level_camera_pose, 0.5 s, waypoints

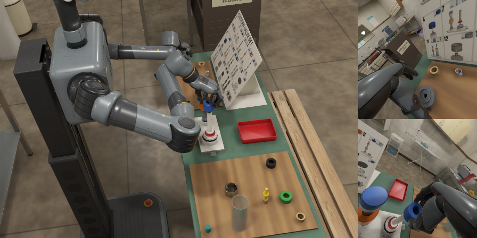R 34 1078 1170, 0 100 -1, 97 0 -22, 38, tips 17 19 123, 26 74 125, 6 72 124, -13 42 57. L -68 1252 1673, 0 100 0, -39 0 -92, 96, tips 17 13 122, 29 -106 123, 6 -107 124, -13 -41 67. Base. Camera 1310, -5 70 71, 100 8 0
R508769543500600499597500478038t500500500i500500500m500500500r500500500 L483813668500600500461500408096t500500500i500500500m500500500r500500500 B500500500

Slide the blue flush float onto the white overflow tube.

R508772543500600499597500478023t501516497i499491499m500492498r500499500
